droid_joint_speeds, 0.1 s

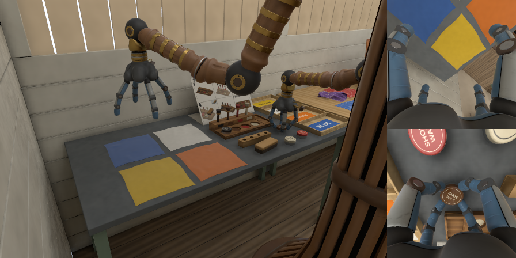R joints 3 0 1 81 0 -80 -49, 521 -272 30, 0 0 -100, 72 70 0, 49, tips 0 -33 179, 34 0 179, 0 36 179, -34 0 179. L joints 25 16 7 99 -2 -114 57, 558 526 298, 0 0 -100, 0 -100 0, 195, tips 0 110 179, 110 0 179, 0 -110 179, -110 0 179. Torso joints 693. Base. Camera -364 844 640, 78 -46 -42, -51 -86 -1

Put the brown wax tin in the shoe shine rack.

[0.00, 0.00, 0.00, 0.00, 0.00, 0.00, 0.00, 0.83, 0.000, 0.000, 0.000, 0.000, 0.000, 0.000, 0.000, 0.000, 0.000, 0.000, 0.000, 0.000, 0.00, 0.00, 0.00, 0.00, 0.00, 0.00, 0.00, 0.00, 0.000, 0.000, 0.000, 0.000, 0.000, 0.000, 0.000, 0.000, 0.000, 0.000, 0.000, 0.000, 0.000, 0.000, 0.000, 0.00]
